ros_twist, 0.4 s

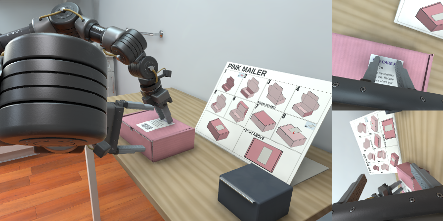R 566 -139 161, 95 17 -24, -24 -4 -97, 100. L 706 83 90, 40 10 -91, 25 -97 0, 36. Base. Camera 409 -725 425, 33 88 -34, 94 -35 0

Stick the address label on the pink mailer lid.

right_twist: {linear: {x: -0.012, y: 0.099, z: -0.062}, angular: {x: -0.02, y: 0.09, z: 0.07}}
right_gripper: {position: 0.053}
left_twist: {linear: {x: 0.000, y: 0.000, z: 0.000}, angular: {x: 0.00, y: 0.00, z: 0.00}}
left_gripper: {position: 0.036}
cmd_vel: {linear: {x: 0.000, y: 0.000}, angular: {z: 0.000}}
